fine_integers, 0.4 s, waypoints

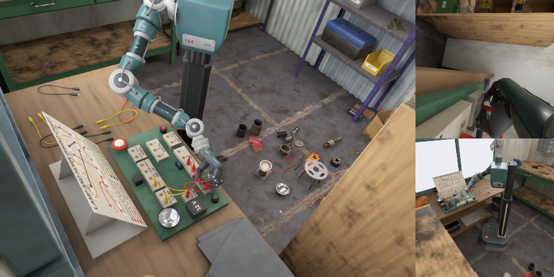R 572 188 827, 82 -4 -58, 5 100 0, 9, tips 17 30 107, 18 64 108, 6 43 74, -10 40 66, -22 39 60. Base. Camera 1211 182 1791, -67 -3 -74, -19 97 14
57166,18780,82710,562,21845,-332,905,1731,2968,10656,1773,6418,10766,643,4328,7427,-1022,4009,6596,-2157,3927,5979,0,0,0

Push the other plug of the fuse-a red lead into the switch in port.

58307,18641,82701,557,21842,-321,894,1734,2959,10657,1718,6385,10771,565,4334,7404,-1028,4079,6562,-2053,3878,5956,5,2,0
